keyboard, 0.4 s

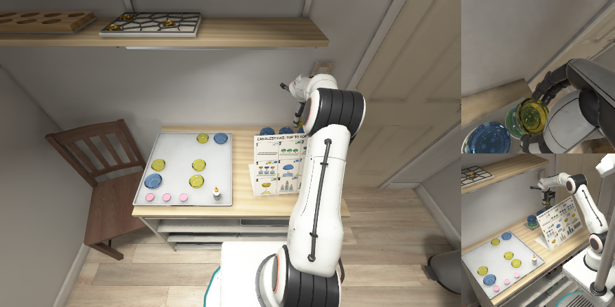R 393 664 775, 1 100 0, 84 -1 54, 68, tips 21 20 177, 34 109 178, 9 110 178, -15 60 80, -31 59 72. Base. Head 0 50. Camera 828, 0 77 64, 100 0 0

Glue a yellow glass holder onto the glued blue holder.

> d41 f17 w2 e1 x15 thumb -2 0 0
